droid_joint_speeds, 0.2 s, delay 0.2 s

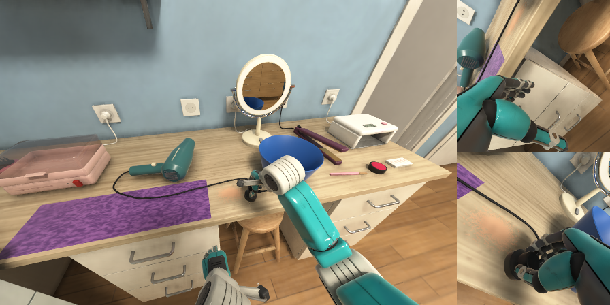R joints 34 23 -15 112 21 -94 38, 403 -141 56, 1 21 -98, 98 -20 -3, 16, tips 11 18 81, 13 44 82, 2 45 83, -9 41 80, -18 40 72. L joints 8 1 -54 123 -29 -98 44, 253 -27 -17, 0 0 -100, -100 0 0, 63, tips 10 8 81, 14 -69 82, 3 -70 83, -8 -70 80, -19 -69 68. Torso joints 265. Head -12 37. Camera 139 -19 408, 78 -17 -60, -21 -98 0

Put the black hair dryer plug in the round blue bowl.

[0.39, 0.09, -0.06, 0.21, 0.33, -0.28, -0.39, 0.98, -0.006, -0.018, 0.007, -0.001, 0.020, 0.007, 0.000, 0.011, 0.004, 0.004, 0.008, 0.004, 0.000, 0.000, 0.000, 0.00, 0.00, 0.00, 0.00, 0.00, 0.00, 0.00, 0.00, 0.000, 0.000, 0.000, 0.000, 0.000, 0.000, 0.000, 0.000, 0.000, 0.000, 0.000, 0.000, 0.000, 0.000, 0.000, 0.000, 0.00, 0.00]
